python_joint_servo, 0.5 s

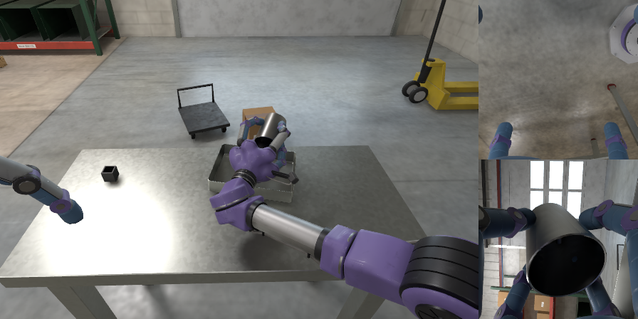R joints 33 11 43 -64 -89 -3, 682 -653 131, 15 -98 10, 71 4 -70, 64, tips 0 -47 178, 45 0 178, 0 36 178, -38 0 178. L joints 77 -23 36 56 -150 144, 736 -22 330, 0 0 -100, -46 -89 0, 195, tips 0 110 179, 110 0 179, 0 -110 179, -110 0 179. Camera 412 -44 576, 40 -66 -64, -85 -52 0
right.servo_j([0.578, 0.194, 0.747, -1.119, -1.557, -0.054])
right.gripper.move(0.064)
right.move_thumb(0.000, -0.047, 0.178)
right.move_index(0.045, 0.000, 0.178)
right.move_middle(0.000, 0.036, 0.178)
right.move_ring(-0.038, 0.000, 0.178)
left.servo_j([1.336, -0.402, 0.627, 0.972, -2.611, 2.514])
left.gripper.move(0.195)
left.move_thumb(0.000, 0.110, 0.179)
left.move_index(0.110, 0.000, 0.179)
left.move_middle(0.000, -0.110, 0.179)
left.move_ring(-0.110, 0.000, 0.179)

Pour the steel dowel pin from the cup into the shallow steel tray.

right.servo_j([0.598, 0.189, 0.683, -1.223, -1.604, 0.030])
right.gripper.move(0.049)
right.move_thumb(0.000, -0.037, 0.175)
right.move_index(0.031, 0.000, 0.174)
right.move_middle(0.001, 0.025, 0.174)
right.move_ring(-0.023, -0.003, 0.172)
